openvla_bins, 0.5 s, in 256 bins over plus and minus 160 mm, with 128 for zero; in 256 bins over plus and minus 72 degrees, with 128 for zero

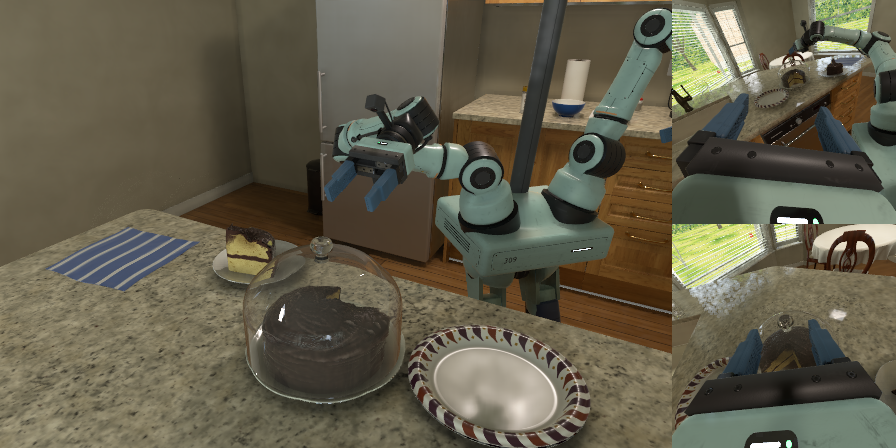R 25 -45 760, -54 65 -53, -81 -23 54, 66. L 706 -185 958, -90 26 -36, -36 2 93, 94. Camera 532, -2 -91 -42

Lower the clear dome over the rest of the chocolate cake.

133 118 131 128 128 128 179 128 128 128 128 128 128 255
